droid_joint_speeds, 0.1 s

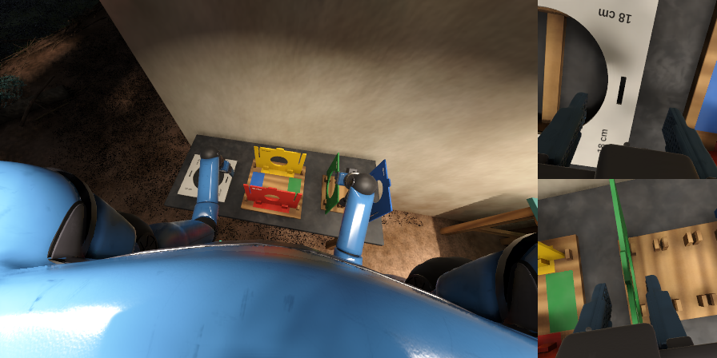R joints 8 -8 120 3 -78 -5, 499 -265 1019, 56 -3 -83, -5 -100 0, 36. L joints 13 9 84 2 -83 -15, 521 304 888, 17 -1 -99, -5 -100 0, 76. Torso joints 819. Base. Camera 93 8 1725, 45 6 -89, 13 -99 0

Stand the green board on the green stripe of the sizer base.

[-0.04, 0.15, -0.59, -0.02, 0.43, 0.01, 0.61, -0.01, 0.02, -0.03, 0.00, 0.01, 0.01, 0.19, -0.001, 0.000, 0.000, 0.00]
